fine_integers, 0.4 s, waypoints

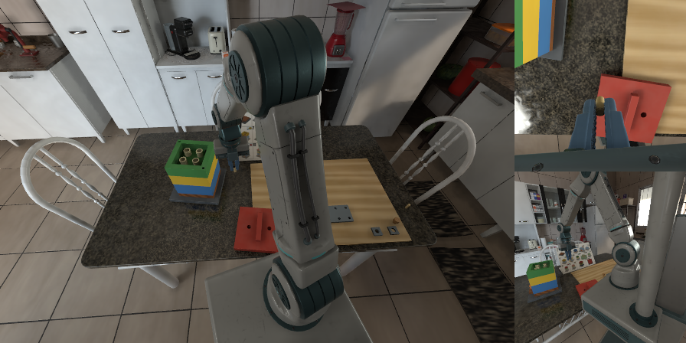R 491 44 266, -1 -1 -100, -15 -99 1, 8. Base. Camera -4 125 838, 60 -21 -77, -33 -95 0
49102,4371,26554,31265,-2419,-112,849,0,0,0

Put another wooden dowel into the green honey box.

54380,12816,27663,31298,-2413,-77,38,1,-5,-2
